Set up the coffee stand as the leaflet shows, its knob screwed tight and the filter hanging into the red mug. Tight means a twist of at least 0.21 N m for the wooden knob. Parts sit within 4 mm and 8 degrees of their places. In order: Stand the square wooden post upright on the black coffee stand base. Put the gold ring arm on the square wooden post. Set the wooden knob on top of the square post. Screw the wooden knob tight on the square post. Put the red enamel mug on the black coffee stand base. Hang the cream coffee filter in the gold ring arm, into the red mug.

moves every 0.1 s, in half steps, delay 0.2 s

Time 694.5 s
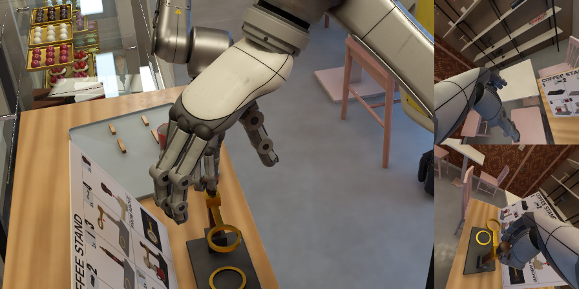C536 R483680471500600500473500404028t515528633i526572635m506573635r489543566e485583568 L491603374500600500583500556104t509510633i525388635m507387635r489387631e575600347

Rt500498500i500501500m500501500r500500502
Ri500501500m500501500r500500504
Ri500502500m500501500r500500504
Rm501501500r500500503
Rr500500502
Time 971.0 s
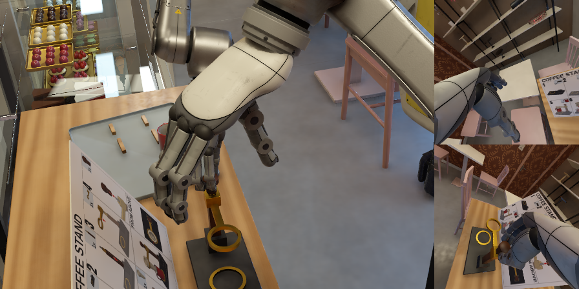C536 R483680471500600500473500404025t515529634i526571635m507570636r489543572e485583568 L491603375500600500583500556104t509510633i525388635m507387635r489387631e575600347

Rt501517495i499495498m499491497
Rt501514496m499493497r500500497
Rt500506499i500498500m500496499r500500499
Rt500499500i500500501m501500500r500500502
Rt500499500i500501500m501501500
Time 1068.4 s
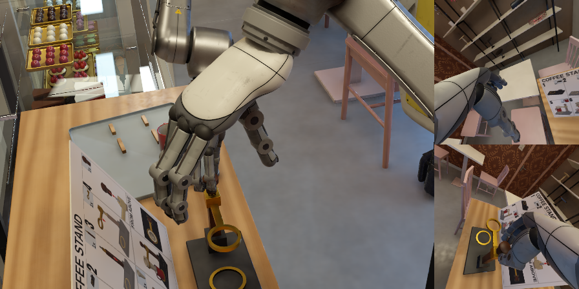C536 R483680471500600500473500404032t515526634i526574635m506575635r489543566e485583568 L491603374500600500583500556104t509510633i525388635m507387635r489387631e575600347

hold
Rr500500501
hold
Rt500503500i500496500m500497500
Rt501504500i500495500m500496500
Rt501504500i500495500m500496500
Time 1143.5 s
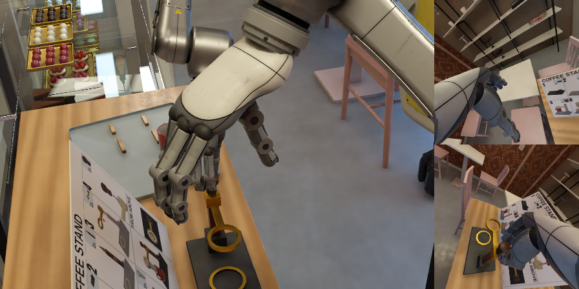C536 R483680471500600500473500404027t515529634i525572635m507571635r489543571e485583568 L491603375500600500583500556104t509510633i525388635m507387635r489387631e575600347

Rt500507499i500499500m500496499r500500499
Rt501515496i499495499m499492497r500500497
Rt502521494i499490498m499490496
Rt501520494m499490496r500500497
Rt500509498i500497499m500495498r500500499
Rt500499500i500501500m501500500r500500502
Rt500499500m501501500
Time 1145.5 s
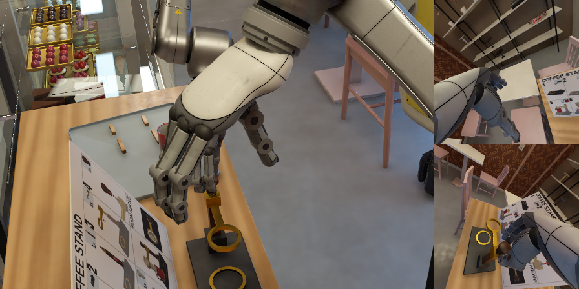C536 R483680471500600500473500404035t514525634i526576635m507576635r489543571e485583568 L491603374500600500583500556104t509510633i525388635m507387635r489387631e575600347

hold
Rt500503500i500497500m500495500
Rt500503500i500497500
hold
Rt500499500i500502501m500499500
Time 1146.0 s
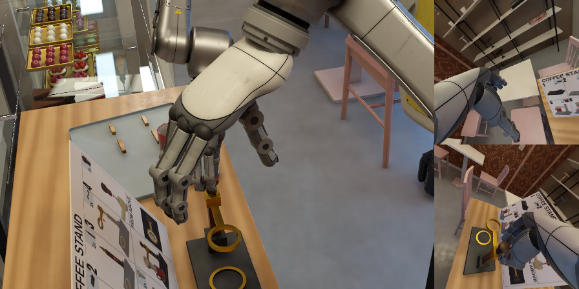C536 R483680471500600500473500404027t515529634i526572635m507571635r489543571e485583568 L491603375500600500583500556104t509510633i525388635m507387635r489387631e575600347

Rt500507499i500499500m500496499r500500499
Rt501515496i499495499m499492497r500500497
Rt502522493i499490497m499489495
Rt502520494r500500497
Rt500509498i499497499m500495498r500500499
Rt500499500i500501500m501501500r500500502
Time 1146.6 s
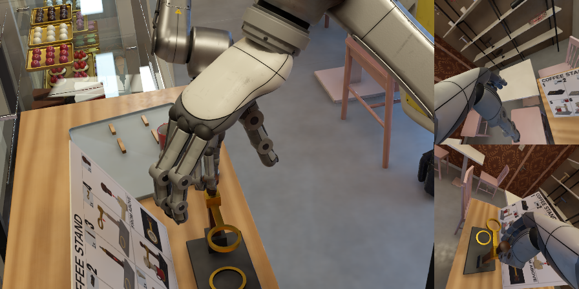C536 R483680471500600500473500404022t515532633i526569635m506569635r489543568e485583568 L491603375500600500583500556104t509510633i525388635m507387635r489387631e575600347

Rt500498500
Ri500501500m500501500
Rt500499500i500502500m500501500
Rt500499500m500502500
Rt499496500i500504500m500504500
hold
Rt500498500m500504500
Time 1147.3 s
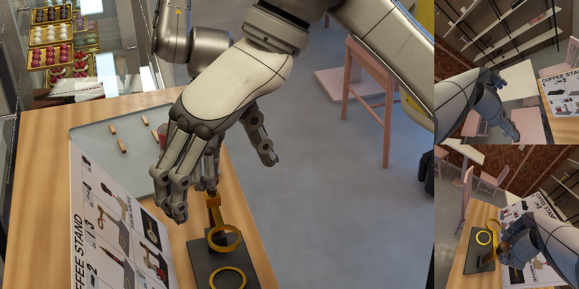C536 R483680471500600500473500404028t515528634i526572635m507572635r489543570e485583568 L491603374500600500583500556104t509510633i525388635m507387635r489387631e575600347

Ri500502500r500500501
hold
Rr500500501
Rt500499500r500500501
hold
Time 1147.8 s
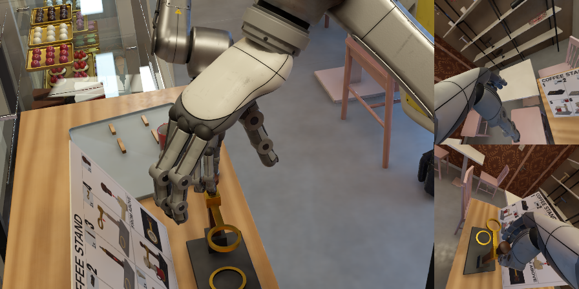C536 R483680471500600500473500404035t514525634i525576635m507577635r489543571e485583568 L491603374500600500583500556104t509510633i525388635m507387635r489387631e575600347

Rt500503500i500498500m500497500
Ri500497500m500495500
Rt501504500
Rt500503500i500497500m500495500
Rt500503500i500497500
Rt500500501
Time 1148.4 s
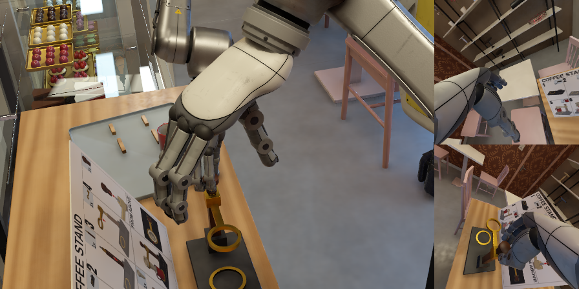C536 R483680471500600500473500404028t515529634i525573635m507571635r489543571e485583568 L491603375500600500583500556104t509510633i525388635m507387635r489387631e575600347

Rt500498500i500497501m500500499
Rt500504499i500501500m500498499
Rt501510497i500498499m500495498r500500497
Rt501511498i499498499m500494499
Rt501510498r500500497
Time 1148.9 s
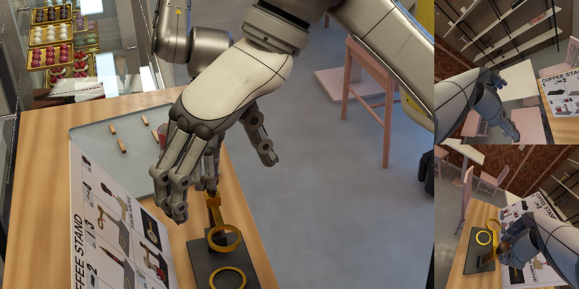C536 R483680471500600500473500404026t515529634i525571635m507570635r489543571e485583568 L491603374500600500583500556104t509510633i525388635m507387635r489387631e575600347

Rt501512497i499496499m499493498r500500497
Rt501514497i500495499m499492497r500500497
Rt501515496m499491497r500500497
Rt501516496i499494499m500491497r500501497
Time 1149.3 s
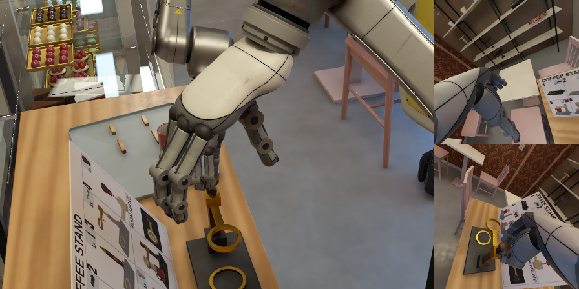C536 R483680471500600500473500404023t515531634i525570635m507569635r489543567e485583568 L491603375500600500583500556104t509510633i525388635m507387635r489387631e575600347

Rt500508498i499497499m500495498r500500499
Rt500499500i499500500m500501500r500500502
Ri500501500
Rt500499500i500501500m500501500
Ri500502500m500501500
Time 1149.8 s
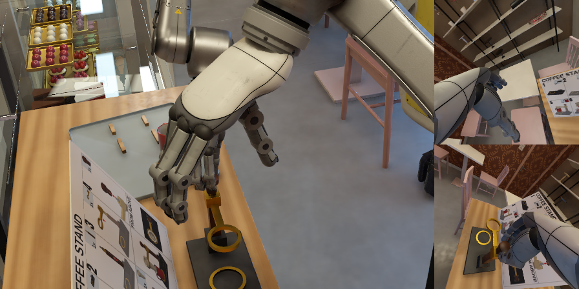C536 R483680471500600500473500404024t515530634i525570635m506569635r489544565e485583568 L491603375500600500583500556104t509510633i525388635m507387635r489387631e575600347

Rt500499500m500502500
Rt499496500i500504500m500505500
Ri500502500m500504500
Ri500502500m500503500
Rt500499500i500502500m500502500r500500503
Rr500500504
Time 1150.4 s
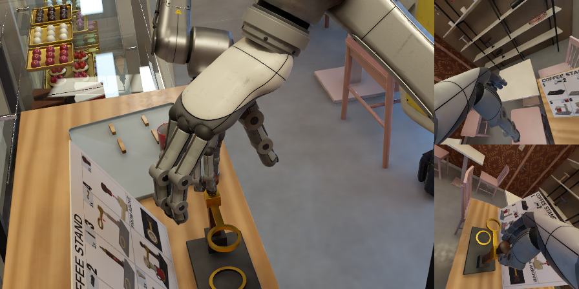C536 R483680471500600500473500404033t514525634i525574635m506575635r489544567e485583568 L491603374500600500583500556104t509510633i525388635m507387635r489387631e575600347

Ri501502500
Rr500500502
hold
Rt501504500i500498500m501496500r500500501
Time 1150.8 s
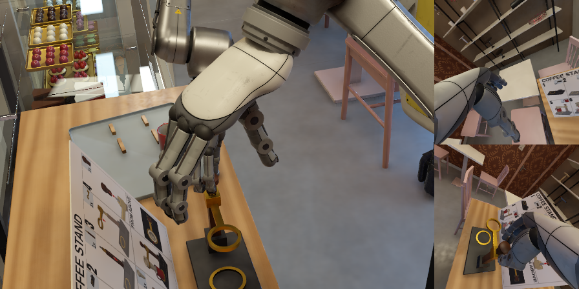C536 R483680471500600500473500404036t514525634i526576635m506576635r489544571e485583568 L491603375500600500583500556104t509510633i525388635m507387635r489387631e575600347

Rt501505500i500496500m501495500
Rm500495500
Rt501504500i500496500m500495500
Rt500499500i500496500m500497500
Rt500499500i500499501m500499500
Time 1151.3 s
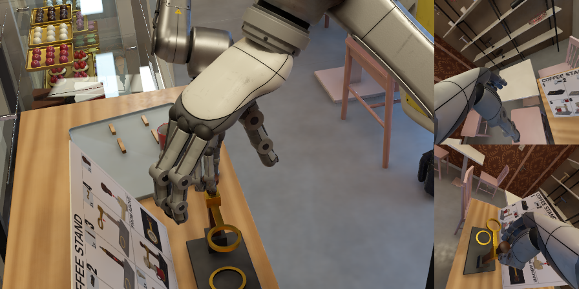C536 R483680471500600500473500404027t515529634i526573635m507571635r489544571e485583568 L491603375500600500583500556104t509510633i525388635m507387635r489387631e575600347

Rt501509498i499498499m500496498r500500499
Rt502519495i499494498m499492496r500500497
Rt502524493i499491497m499489495
Rt501519494i499493498m499490496r500500497
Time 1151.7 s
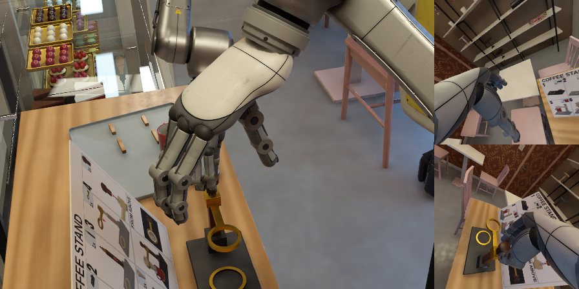C536 R483680471500600500473500404023t515531634i525570635m507570635r489544570e485583568 L491603374500600500583500556104t509510633i525388635m507387635r489387631e575600347

Rt501515496i499494498m500491497r500500497
Rt501514496r500500497
Rt500514496m500492497r500500497
Rt500514496i499495499r500501497
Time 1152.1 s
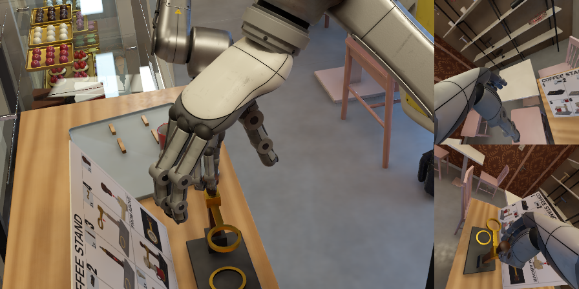C536 R483680471500600500473500404022t515531634i525569635m506569635r489544566e485583568 L491603375500600500583500556104t509510633i525388635m507387635r489387631e575600347

Rt500514496r500501497
Rt500507499i500498500m500496499r500500499
Rt500499500i500500499m500499500r500499502
Rm500501500
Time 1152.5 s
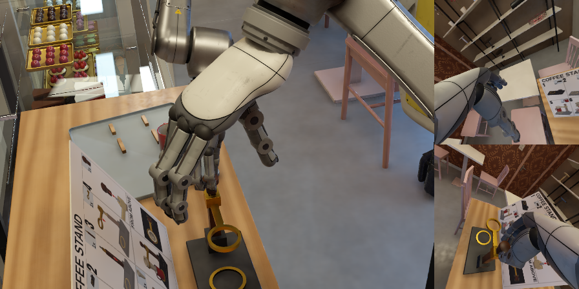C536 R483680471500600500473500404023t515531634i526570635m506569635r489544563e485583568 L491603375500600500583500556104t509510633i525388635m507387635r489387631e575600347

Ri500501500
Rt500500499m500501500
Ri500502501m500502500
Rt499496500i500504500m500505500
Ri500503500
hold
Ri500501500m500502500r500500503
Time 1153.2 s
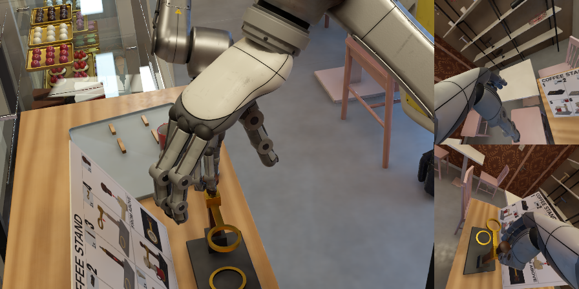C536 R483680471500600500473500404030t515527634i526573635m506574635r489544565e485583568 L491603375500600500583500556104t509510633i525388635m507387635r489387631e575600347

Ri500502500r500500504
Rr500500505
hold
hold
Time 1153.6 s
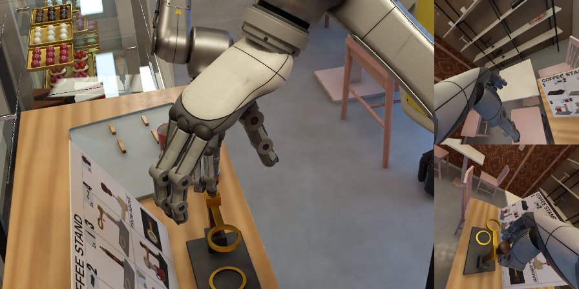C536 R483680471500600500473500404035t514525634i526575635m506576635r489544568e485583568 L491603374500600500583500556104t509510633i525388635m507387635r489387631e575600347

Rt501503500i500498500m500497500r500500501
Rt501505500i500497500m500495500
hold
Rt501504500i500497500m500495500
Rt500499500i500497500
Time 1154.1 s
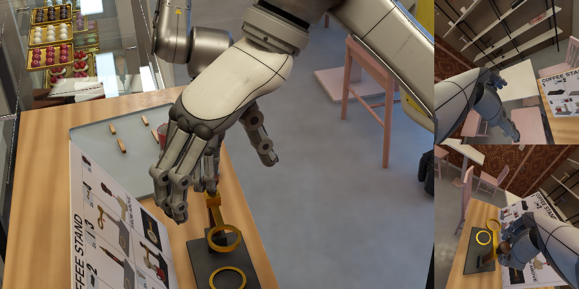C536 R483680471500600500473500404031t515527634i526574635m506574635r489543571e485583568 L491603374500600500583500556104t509510633i525388635m507387635r489387631e575600347

Ri500497501
Rt500499500i500500501m500499500
Rt501508499i500499500m500496499r500500499
Rt501512498i499497499m500495498r500500497
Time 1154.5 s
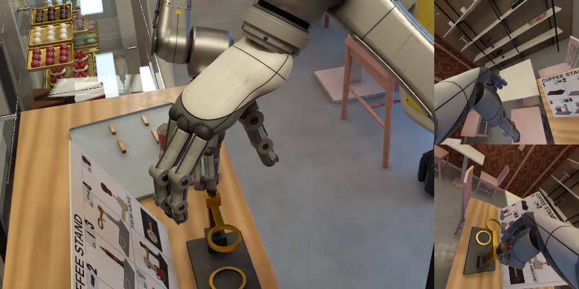C536 R483680471500600500473500404027t515528634i526571636m506570636r489543571e485583568 L491603374500600500583500556104t509510633i525388635m507387635r489387631e575600347

Rt501511498m500495498
Rt501512497i499496498m500493497r500500497
Rt501513497i500495498m500492497r500500497
Rt501514496m500491497r500500497
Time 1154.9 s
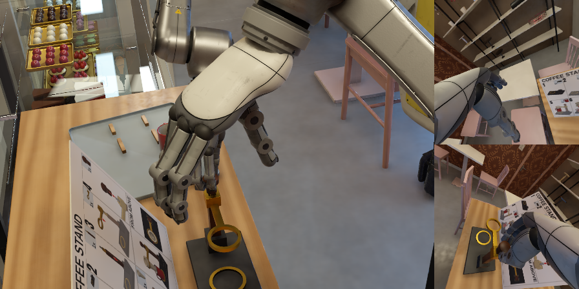C536 R483680471500600500473500404023t515531634i525570635m506569635r489544568e485583568 L491603375500600500583500556104t509510633i525388635m507387635r489387631e575600347

Rt501514496r500500497
Rt501513496m500492497r500501497
Rt500507499i499498500m500496499r500500499
Rt500500501i499500500m499500500r500500502
Rt500499500i500501500m500501500
